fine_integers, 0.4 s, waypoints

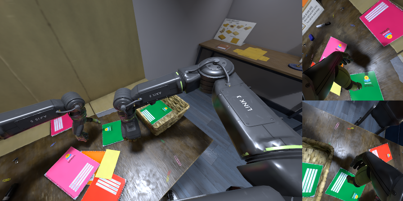R 380 32 877, 51 7 -86, -85 -13 -51, 30, tips 15 24 124, 21 69 125, 4 70 126, -13 70 122, -28 72 109. L 444 270 825, 21 -39 -90, 44 -78 44, 79, tips 15 0 124, 21 -94 126, 4 -94 125, -12 -95 122, -27 -95 107. Base. Head -8 46. Camera 103 -9 1359, 69 -10 -72, -14 -99 0
38033,3208,87671,-20464,17560,-4891,3017,1507,2434,12419,2093,6917,12520,397,6984,12564,-1256,7031,12185,-2767,7211,10905,44440,27008,82507,26046,6836,1489,7925,1471,17,12431,2141,-9411,12557,377,-9404,12516,-1243,-9451,12170,-2745,-9544,10683,0,0,0,-1390,8014

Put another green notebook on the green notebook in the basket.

38322,11044,81871,-20269,17876,-4843,3053,1471,2372,12428,2091,6953,12519,399,7008,12504,-1259,7026,12188,-2770,7145,10890,47768,25532,82507,22916,15437,3382,7914,1476,67,12469,2137,-9429,12554,382,-9404,12525,-1239,-9456,12166,-2724,-9526,10699,23,-19,1,-1367,8010
